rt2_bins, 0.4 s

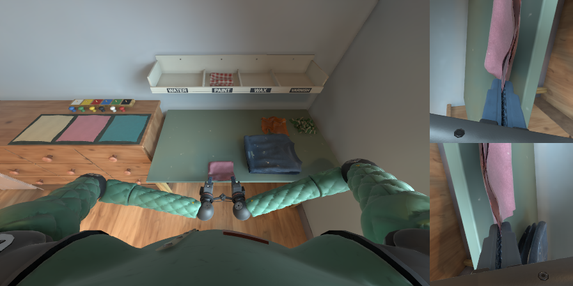R 495 -109 797, 92 10 -37, 36 9 93, 3. L 493 28 797, 92 -10 -37, -36 9 -93, 3. Base. Head 0 52. Camera 136 -1 1621, 61 0 -79, 0 -100 0

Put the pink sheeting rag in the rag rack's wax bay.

0 137 128 150 128 154 128 248 138 128 149 128 154 128 255 128 128 128 128 128
